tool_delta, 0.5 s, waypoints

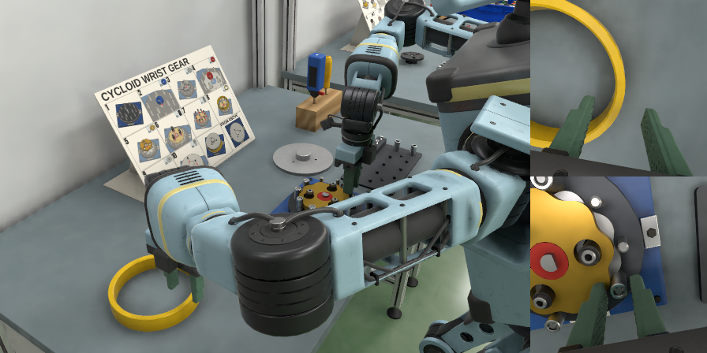R 200 626 929, 0 100 0, 54 0 84, 24. L -144 622 599, 0 100 0, 84 0 -55, 47. Base. Camera 688, 0 54 84, 100 0 0

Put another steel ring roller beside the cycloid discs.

R501511480500500500500 L500500501500500500500 B499500500
